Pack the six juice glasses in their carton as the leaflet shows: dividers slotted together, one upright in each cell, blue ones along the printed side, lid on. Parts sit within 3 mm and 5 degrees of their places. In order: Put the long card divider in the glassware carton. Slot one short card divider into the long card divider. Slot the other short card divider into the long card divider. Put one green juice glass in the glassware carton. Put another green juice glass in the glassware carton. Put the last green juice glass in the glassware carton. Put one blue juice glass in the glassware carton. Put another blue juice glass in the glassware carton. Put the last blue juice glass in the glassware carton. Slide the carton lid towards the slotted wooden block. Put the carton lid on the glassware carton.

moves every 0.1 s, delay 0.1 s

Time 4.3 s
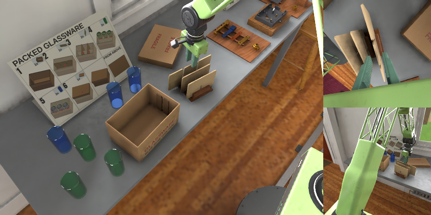C556 R532700441500600500445500584028e580548386

R500515500
R499511500500500500472
R500504500
R500502500
hold
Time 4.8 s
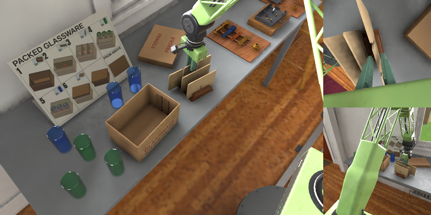C556 R532707441499600500445500584013e577551389

hold
hold
R500499500
R500495500
R500488500
R500477500
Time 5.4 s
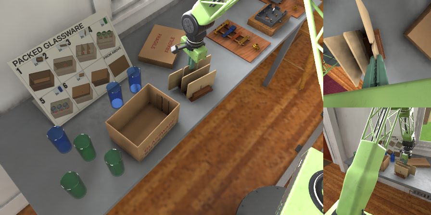C556 R532707441499600500445500584003e577550389

R500468500
R501464500
R500465500
R500473500
R500483500
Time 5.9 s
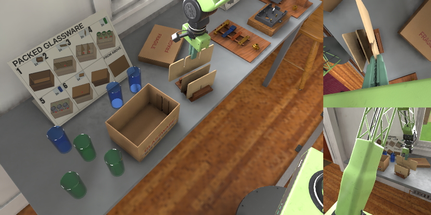C556 R532691441499600500445500584003e584543381

R500493500
hold
hold
hold
R499494499
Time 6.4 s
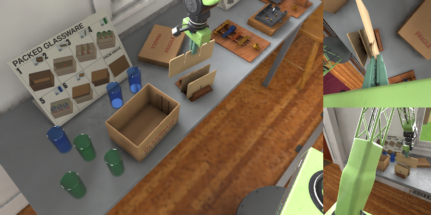C556 R532686441499600500445500584003e586542379

R497487497
R491478488501498500500
R484474479500497500500
R477477468500496499500
R471484461500495500500
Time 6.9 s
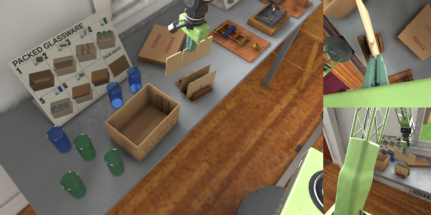C556 R527676434499600500443499582003e588538372

R467491456500494500500
R467495456499494500500
R467499456499494500500
R468501456499494500500
R467502456500494500500
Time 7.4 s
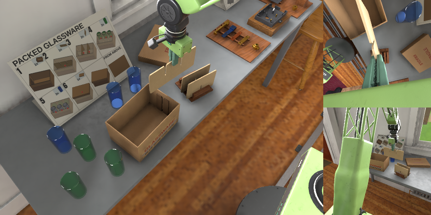C556 R510673411500600500434500575003e582536359

R467502456500494500500
R467502456499494501500
R468502457499494501500
R469503460499494500500
R473501463500495500500
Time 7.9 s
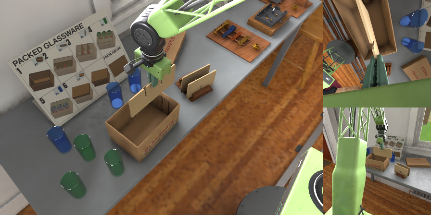C556 R492674388500600500426500567003e573537349

R480501474500496500500
R489501484
R495501494
R498500498
hold
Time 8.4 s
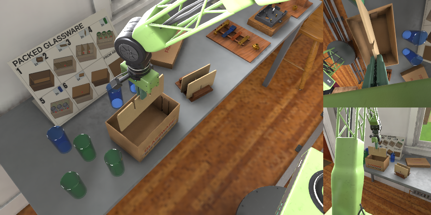C556 R484675378500600500423500564003e567538343

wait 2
R500505500
R501511500
R500517500500499500500
R500521499
R500523500
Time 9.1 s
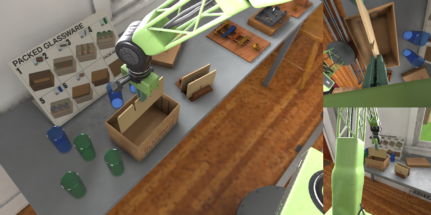C556 R485679378500600500423500564003e565540344

R500524500
R500528500
R500534500
R500537500
R501536500
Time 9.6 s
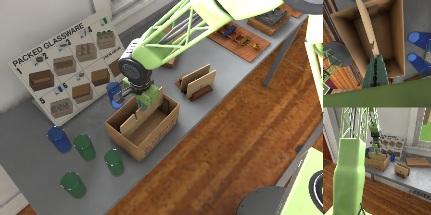C556 R484692378500600500423500563003e557545348

R500529500
R500520500
R500513500
R500510500
R500506500
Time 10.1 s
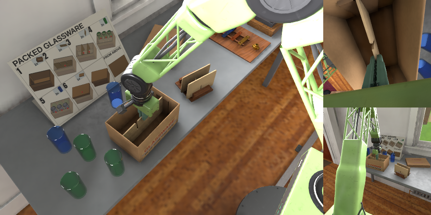C556 R484707378500600500423500563003e548552351

R500502500500500500516
R500502500
hold
hold
hold
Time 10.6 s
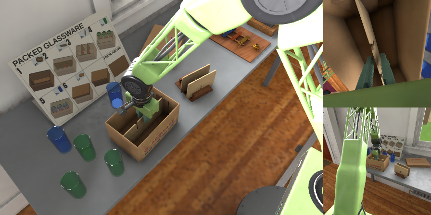C556 R484709378500600500423500563022e548552352

hold
R500494500
R500486500
R501473500
R501464501
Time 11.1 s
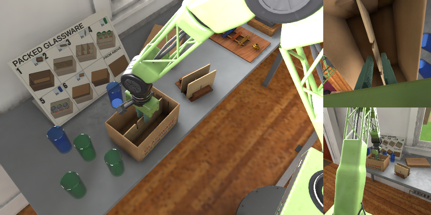C556 R484706378500600500423500563022e549551351

R505460505500501500500
R510465511500502500506
R521477521500503500500
R530490529500504500500
R535500535500505500500
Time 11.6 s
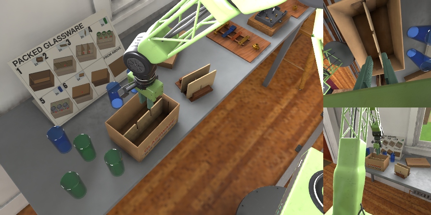C556 R489689383500600500424500565028e563542349

R536503537500506500500
R537504538500506500500
R537504538500506499500
R538505537500506499500
R537505537500505500500
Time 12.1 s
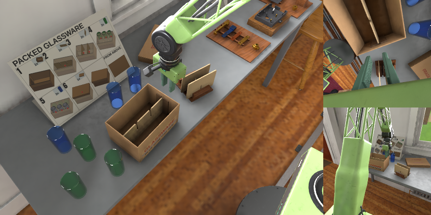C556 R507689400499600500431500572028e573540359

R537504538500505500500
R537504538501506499500
R538504538501506499500
R537504537500505500500
R534504535500505500500
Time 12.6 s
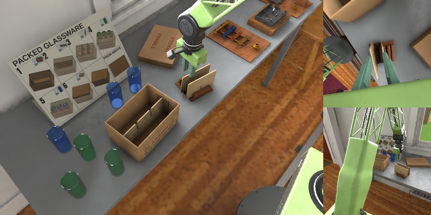C556 R529692422500600500439500580028e582540371

R529504530501505499500
R521503521
R513501513500502500500
R506500506
R502500502
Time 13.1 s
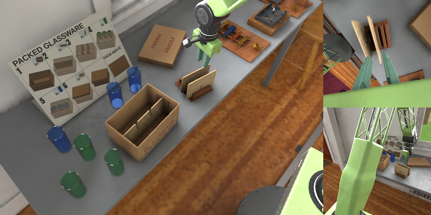C556 R542694435500600500445500583028e589541379

hold
R500500500
hold
hold
R500504500
R500509500
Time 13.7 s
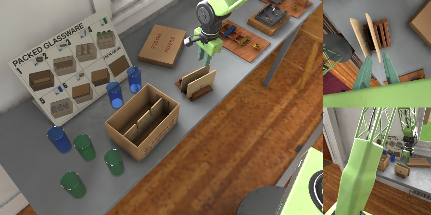C556 R543694436500600500445500584028e589541380

R499516501
R499521501
R500523500
R500521500501500500500
R500515499
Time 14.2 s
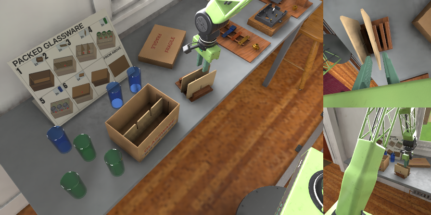C556 R543703437500600500445500584028e585545385

R500510500500500500472
R500504500
R500502500
R500501500
hold
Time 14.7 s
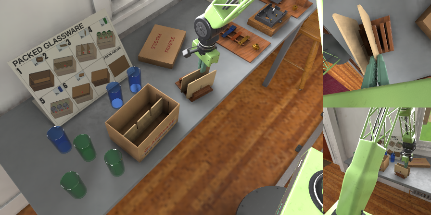C556 R543707436500600500445500584003e583547387

hold
R500499500
R500495500
R500489500
R500477500
R500468500
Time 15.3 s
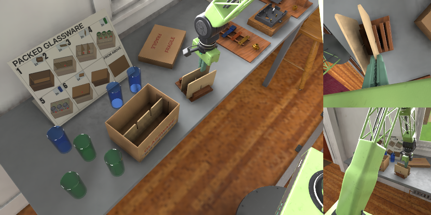C556 R543705437500600500445500584003e584546386

R500463500
R500465500
R500473500
R500484500
R500493500
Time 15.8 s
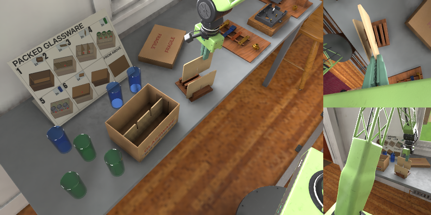C556 R543688436500600500445500584003e592538376

hold
hold
hold
hold
R499494499
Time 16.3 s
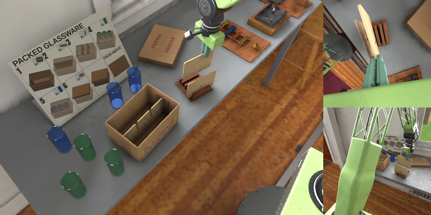C556 R543686436500600500445500584003e593538375

R497486497500501500500
R491477489500506500500
R483473480500511500500
R476476470500515500500
R471484465500517500500
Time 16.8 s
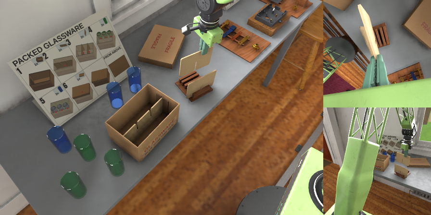C556 R539677432500600500453500588003e594534369

R468492463499519500500
R469496463499519500500
R469499463500519500500
R469501462500519501500
R469501462499519501500
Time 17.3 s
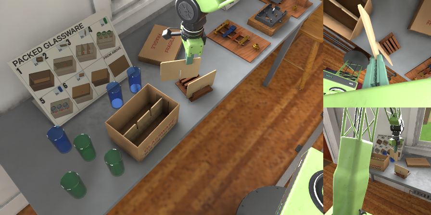C556 R525673415501600500482500598003e589532357

R469502463499519500500
R468502463500519500500
R468502463500519501500
R469501463499520501500
R469502463499520500500
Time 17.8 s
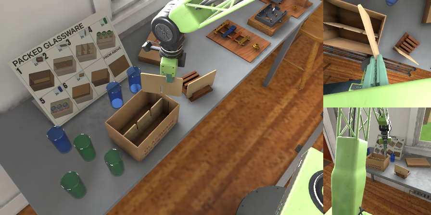C556 R508673395501600501517499598003e580533349

R469502462500519500500
R469501462500518501500
R471501465499518501500
R475502470499516500500
R481501478500512500500
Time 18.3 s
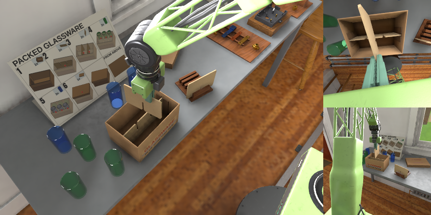C556 R490674373500600500554500584003e571536340

R488501486500507500500
R495500494
hold
hold
hold
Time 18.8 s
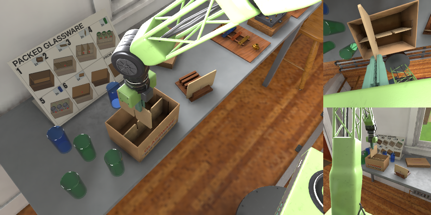C556 R484675366501600500563500577003e567537338

hold
R500505499
R500511498
R500518499
R500521500500501501500
R500522500
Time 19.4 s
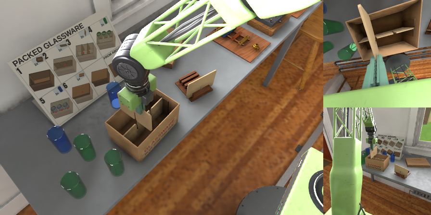C556 R484679366501600500563500577003e565539338

R500523500
R500529500
R500534500
R500537500
R500536500
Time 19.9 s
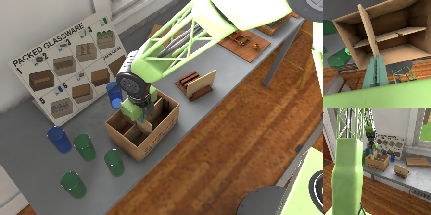C556 R484694366500600500564500577003e557544341

R500529500
R500520500
R501514500
R500510500
R500505500
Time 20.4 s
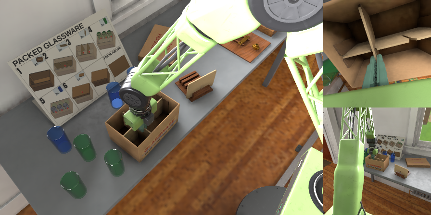C556 R484708366500600500564500577003e548550344

R499503500500500500516
hold
R500503500
hold
hold
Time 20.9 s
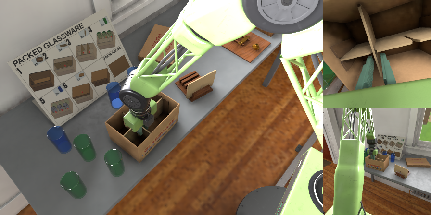C556 R484709366500600500564500577020e547551345

hold
R500494500
R500486500
R500473500
R501463500500499500500
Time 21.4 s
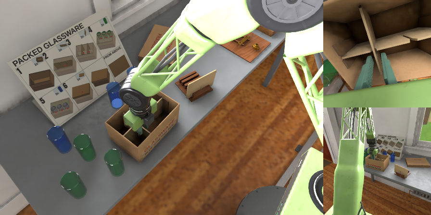C556 R484706366500600500564500577022e548550344

R505459504500497500500
R509463510500494500500
R517477518500490500500
R525490524500486500506
R530499529500484499500
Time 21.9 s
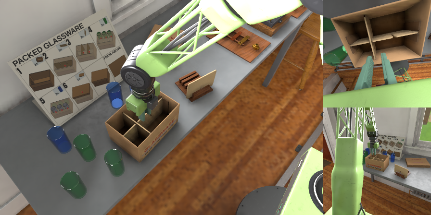C556 R488688370499600500557500582022e562541342

R532502531500483499500
R532504531500482500500
R532503532500481500500
R533503531501482500500
R532504532501482500500
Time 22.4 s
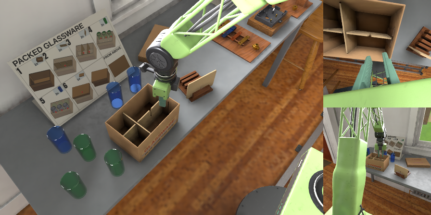C556 R505689386500600499527501596028e571538351

R533503531500482499500
R532503532500482499500
R532503531500482500500
R532504531501481500500
R532504532501481500500
